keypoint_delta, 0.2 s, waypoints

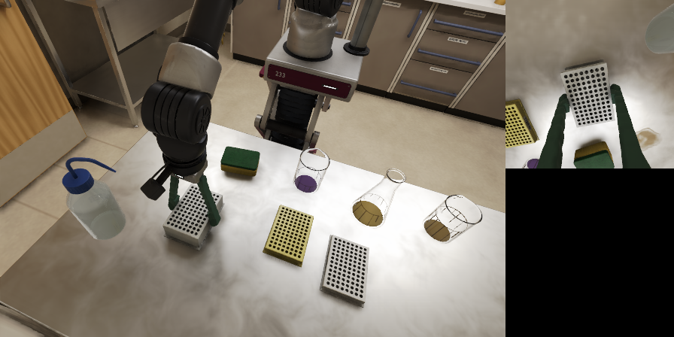R -90 493 303, -1 100 1, -94 -1 35, 82. Camera 1409, 6 75 66, 100 -7 0

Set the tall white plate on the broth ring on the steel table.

R500500500463500512537501484
